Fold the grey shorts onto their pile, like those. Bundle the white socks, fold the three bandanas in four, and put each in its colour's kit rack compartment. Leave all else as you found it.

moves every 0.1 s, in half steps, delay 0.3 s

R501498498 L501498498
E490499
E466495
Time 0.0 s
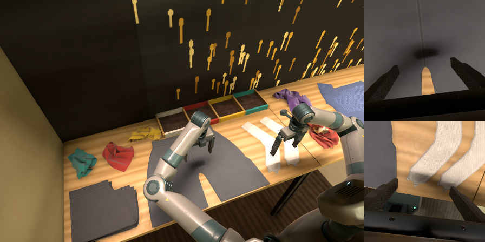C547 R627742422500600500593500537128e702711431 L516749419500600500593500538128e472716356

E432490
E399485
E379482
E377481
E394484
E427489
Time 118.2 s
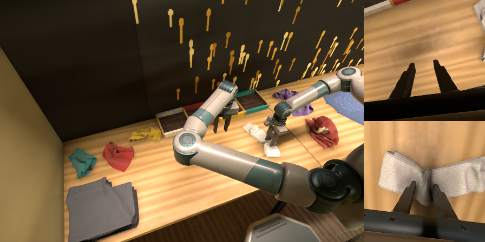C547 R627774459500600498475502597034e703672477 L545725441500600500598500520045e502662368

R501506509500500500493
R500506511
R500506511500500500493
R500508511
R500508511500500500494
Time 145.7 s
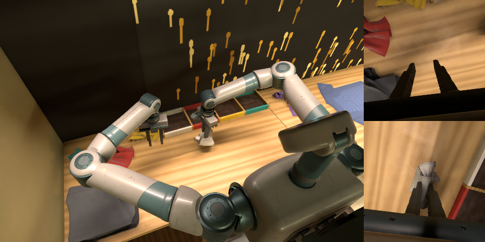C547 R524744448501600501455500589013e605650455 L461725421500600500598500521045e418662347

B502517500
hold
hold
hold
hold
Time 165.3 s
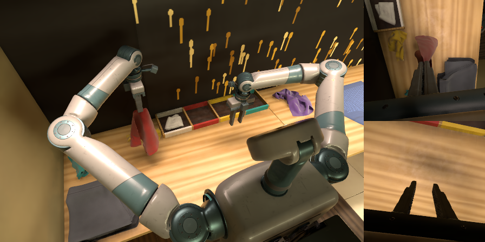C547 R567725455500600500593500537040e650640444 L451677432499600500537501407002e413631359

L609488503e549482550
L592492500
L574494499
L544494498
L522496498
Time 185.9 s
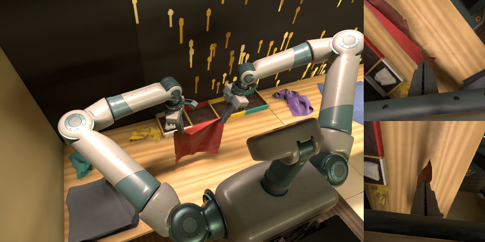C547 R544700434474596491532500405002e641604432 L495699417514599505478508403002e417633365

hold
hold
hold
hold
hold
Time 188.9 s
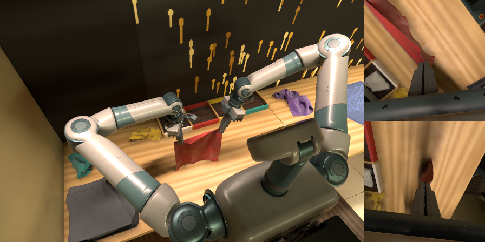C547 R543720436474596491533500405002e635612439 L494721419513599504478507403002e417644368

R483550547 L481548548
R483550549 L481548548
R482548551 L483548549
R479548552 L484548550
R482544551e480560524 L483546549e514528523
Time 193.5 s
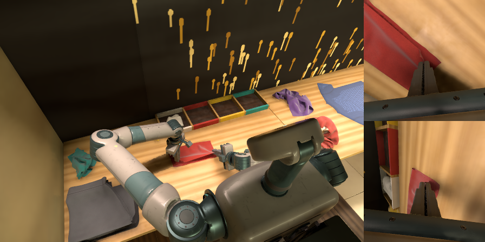C547 R541768439466564569518576438002e645740412 L489770426504600501457502410002e424671378

hold
hold
hold
R500498500502500501500
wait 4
R501500496e500504494 L501502496
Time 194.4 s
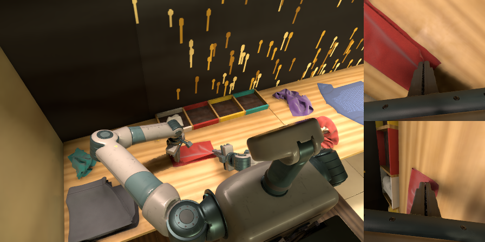C547 R541768439466564569518577438002e646740412 L489770426504600501457502410002e424671378

R503502497e503510486 L500506496
R505504493e505516476 L500514494
R506508491e507520473 L500518494
R504508491e506520470 L500518494
R505506493e505518472 L500514496
Re504512480
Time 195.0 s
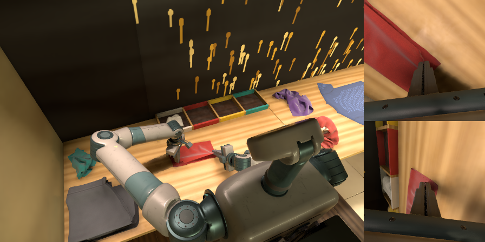C547 R542769439466564569518577438002e646741410 L489771426504600501457502410002e424672378

R503500497
L501500498
hold
hold
hold
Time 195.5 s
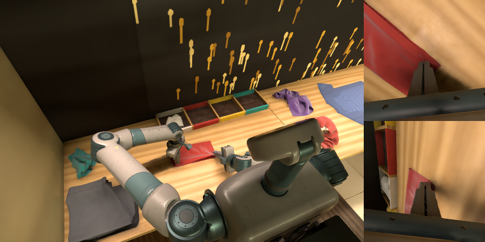C547 R542770438465564569518577438002e647744405 L489773425504600501457503410002e424673378

hold
R499494502500500500515e499502497 L499498493501500503515
R499490504500500500520e496506494 L496498490502500501520
R500486506e496510490 L493498484
R500484504e494512487 L493498484500500500510
R503482497e499514482 L491498484
R507480488e499516476 L493496484500500500506
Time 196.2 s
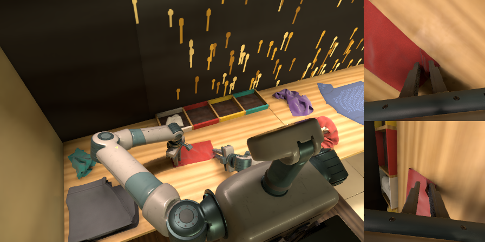C547 R542769439465564569518577438022e647745405 L489774425503600501457503410022e424673378

R513474479e499522465 L493488486
R516470472e497526460 L494476487500500500500
R512470477500498496500e491522468 L497470492500498500500
R507472488497494490500e484514487 L499470497499494502500
R503472499493488484500e474506507 L497468501499490502500
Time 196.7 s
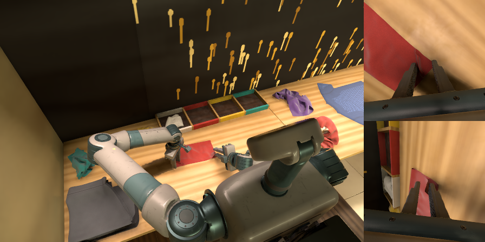C547 R543766437465564569518577438022e647747401 L488773422504600501457503410038e422673375

R499470504491484479507 L497466503499486502500
R498466506489480474500 L495458502499482502500
R498462506489476470500 L493454501499478502500
R498460506486474466500 L491450501499476502500
R500460506486474466506 L489452500499476502500
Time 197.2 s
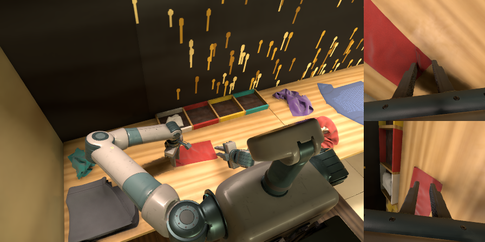C547 R544760436467570563530572437029e642750400 L487766422503600501463502407038e420669375

R499464508486474466500 L491454501499476502500
R497468507486474466500e450450577 L490454503499476502500
R497474507486474466500e460428589 L490454503499476504500
R497478507486474466506e471408600 L488456502499476504500
R499484508485472468500e483400597 L486458503499476504500
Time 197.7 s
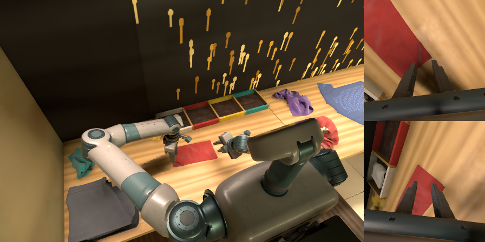C547 R544753437473581552553558438035e634744412 L485758422501600501477502403038e419664374

R499488508484470470500e490402584 L484460502499476502500
R497492507484468476500e501410567 L482462501500472500500
R494494509486464481505e510414556 L478462500500470500500
R491496507487462484500e514416551 L475462498500468500500
R486498507486460486500e511418548 L471462497500466500500
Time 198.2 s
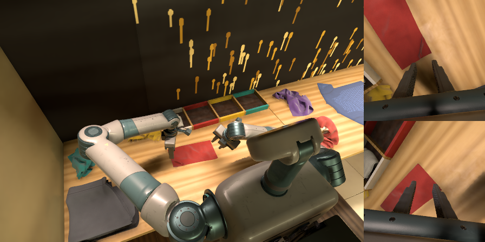C547 R543750439483590540575538446041e628728430 L482750423499600501494500400038e418659373

R484498507486460486500e504416545 L465464495500466500500
R483498506486460486504e499422540 L458464492500466500500
R480498507486460486500e492438531 L454466490500466500500
R476500506486460486500e482458523 L450468491500466500500
R473500504486460486500e471468519 L447468492500466500500
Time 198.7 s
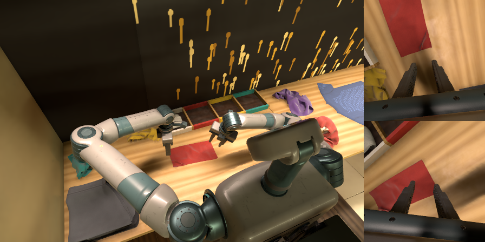C547 R541750441485595528590524465050e630711440 L477743423499600501516501401038e415655369

R471502503486460486505e464478516 L445466491500466500500
R469504503486460486500 L442468490500466500500
R468506504486460486500 L438468488500466500500
R465506506488460487500 L434470487500466500500
R464506505488460487500 L432472486500468500500e477488456
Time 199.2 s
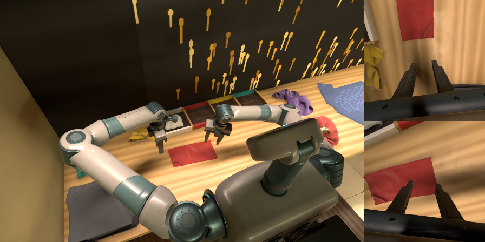C547 R535750443490599514599512492055e624701446 L465736422500600501541501409038e409651360

R466508504488462487500 L435476485500470500500e478486457
R469508503490466487505 L437478485499472502492
R474508500491472490500 L447482487499476502500
R480506501494478493500 L459486490499482502500
R487502499497486497500 L475490492500488500500
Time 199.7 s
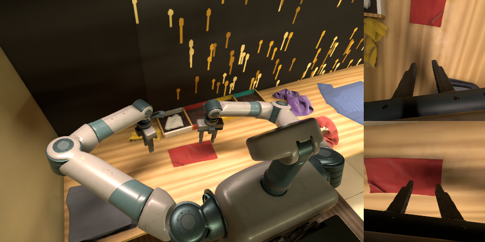C547 R529752444496600504599503516055e616699447 L453732420500600500558500418038e405649352

R496500500 L489494496
hold
hold
R503498499500500500500
hold
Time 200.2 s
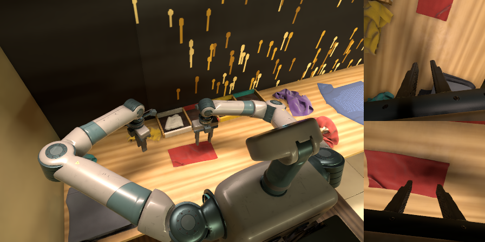C547 R525753444500600500596500527060e609698448 L447730418500600500566500425030e403648346

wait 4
R503498499 L504498500
L506496500
hold
hold
L503498499
hold
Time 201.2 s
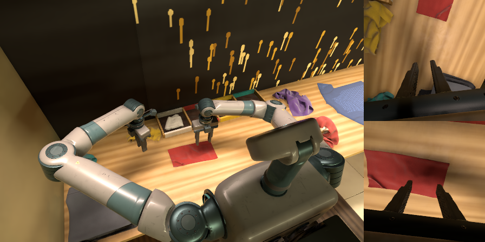C547 R525753444500600500596500528060e609698448 L447730418500600500566500425030e403648346

hold
R491504494504500501500
R478512489507502503500
R462522483514502503500
R452530479519502506500
R447542477523504507500
R449552477525504508505
R457558483521502506500
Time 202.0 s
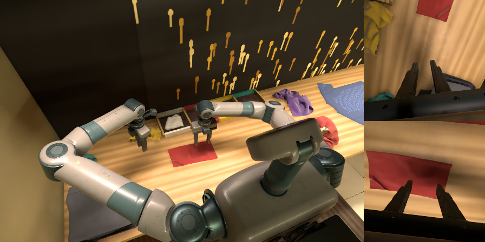C547 R523755443499600503596500527060e607699447 L447729419500600500566500425030e403648347

R465560490
R478554500507500503500
R486544503
R494528504
hold
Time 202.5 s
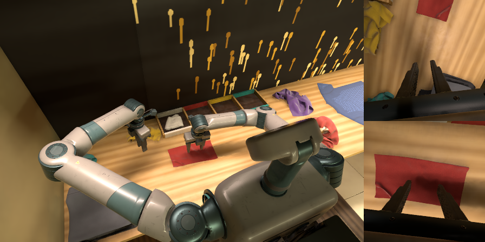C547 R513765440496598517597499525065e599705444 L447730418500600500566500425030e403648347

hold
hold
hold
R502502501
R501510503
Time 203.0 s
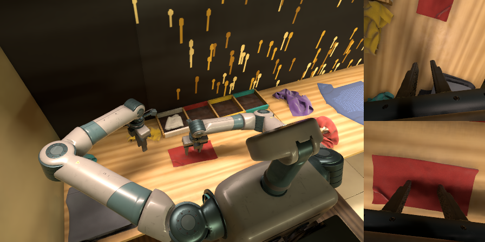C547 R511771440495598519597500525065e598709443 L447730419500600500566500425030e403648347

R501516503
R501520503
R501518503
R501514503
R502510501
hold
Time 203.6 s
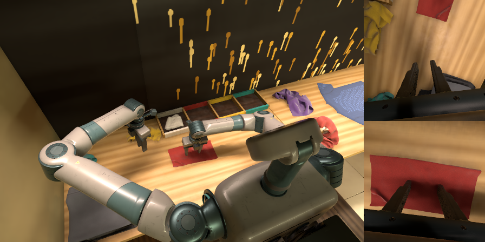C547 R511774441495598518597500525065e598710442 L447730419500600500566500425030e403648347

R502508501
R502506501
R502506501500500500492
hold
R503504499
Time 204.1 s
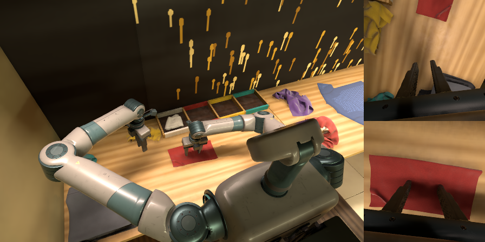C547 R511774441495598518597500525065e598710442 L447729418500600500566501425030e403648347

hold
R504504500500500500493
hold
hold
hold
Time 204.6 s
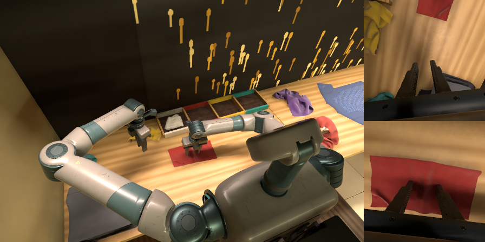C547 R511774441495598518597500525050e598710442 L447730418500600500566500425030e403648347

R503504499500500500493
hold
R503506499
hold
R503504499500500500493
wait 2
